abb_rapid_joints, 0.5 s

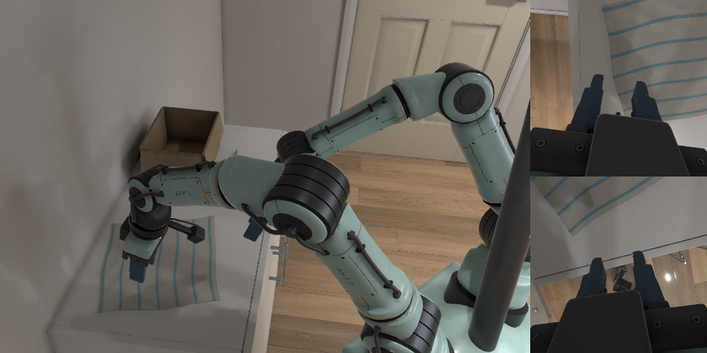R joints -56 35 -4 96 -29 42 28, 302 200 141, 25 24 -94, 64 -77 -2, 34. L joints 22 8 -1 98 -24 48 25, 351 436 134, 18 15 -97, 62 -78 0, 36. Torso joints 281. Camera -256 629 877, 59 -48 -64, -61 -79 3
T_ROB_R: MoveAbsJ [-55.5,35.3,-3.7,95.9,-28.7,42.1,28.4], vmax, fine, tool0;
T_ROB_R: g_MoveTo 34.0;
T_ROB_L: MoveAbsJ [22.0,7.6,-1.0,97.5,-23.6,47.8,24.7], vmax, fine, tool0;
T_ROB_L: g_MoveTo 35.9;
Set_torso [280.6];

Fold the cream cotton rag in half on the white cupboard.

T_ROB_R: MoveAbsJ [-59.7,48.2,-3.6,93.9,-38.3,24.4,24.9], vmax, fine, tool0;
T_ROB_R: g_MoveTo 24.0;
T_ROB_L: MoveAbsJ [19.9,14.7,-7.0,97.3,-32.4,36.4,51.4], vmax, fine, tool0;
T_ROB_L: g_MoveTo 23.9;
